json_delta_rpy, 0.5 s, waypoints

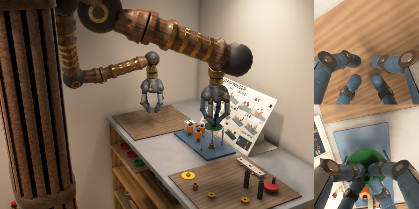R 676 -10 167, -1 0 -100, -57 82 0, 14, tips 0 -17 177, 17 0 177, 0 17 177, -17 1 177. L 551 393 107, 0 0 -100, -97 -25 0, 33, tips 0 26 178, 27 0 179, 0 -26 178, -27 0 179. Base. Camera -221 -1219 826, 41 83 -36, 89 -45 -1

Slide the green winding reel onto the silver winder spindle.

{"right": {"position": {"x": 7.3, "y": 16.7, "z": -3.0}, "rotation": {"roll": 0.4, "pitch": -0.3, "yaw": 0.0}, "grip": 0.00, "thumb": {"thumb_x": 0.0, "thumb_y": 14.7, "thumb_z": -8.7}, "index": {"index_x": -22.0, "index_y": 1.0, "index_z": -13.0}, "middle": {"middle_x": -1.0, "middle_y": -21.0, "middle_z": -13.0}, "ring": {"ring_x": 21.0, "ring_y": -2.0, "ring_z": -13.0}}, "left": {"position": {"x": -0.1, "y": -0.4, "z": 0.1}, "thumb": {"thumb_x": 0.0, "thumb_y": -0.2, "thumb_z": -0.1}, "index": {"index_x": 0.4, "index_y": 0.0, "index_z": 0.6}, "middle": {"middle_x": 0.1, "middle_y": 0.0, "middle_z": 0.0}, "ring": {"ring_x": 0.6, "ring_y": 0.2, "ring_z": -0.2}}, "base": {"forward": 0.1, "left": -0.1, "turn_left": 0.0}}
